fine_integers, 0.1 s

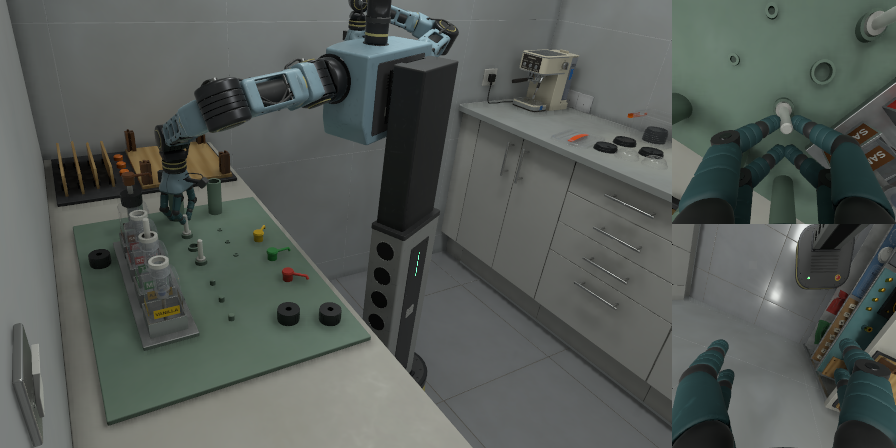R 340 -332 348, 0 0 -100, 0 100 0, 112, tips 19 -66 131, 19 66 131, -19 66 131, -19 -66 131. L 332 451 71, 0 0 -100, -34 94 0, 8, tips 19 14 131, 19 -10 131, -19 -5 131, -19 7 131. Base. Camera -693 1189 736, 50 -72 -48, -80 -60 6
33973,-33151,34770,1,-31396,-9,11170,1858,-6586,13115,1857,6571,13121,-1857,6571,13121,-1857,-6570,13121,33166,45121,7111,-5461,30929,-14,834,1861,1410,13076,1857,-1044,13066,-1857,-511,13096,-1857,727,13103,0,0,0

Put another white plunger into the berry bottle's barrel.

33973,-33144,34773,0,-31403,0,11170,1858,-6583,13116,1857,6567,13123,-1857,6567,13123,-1857,-6567,13123,33190,45087,8352,-5462,30929,-15,0,1861,594,12697,1857,169,12499,-1857,789,12496,-1857,-472,12453,-3,-6,-1
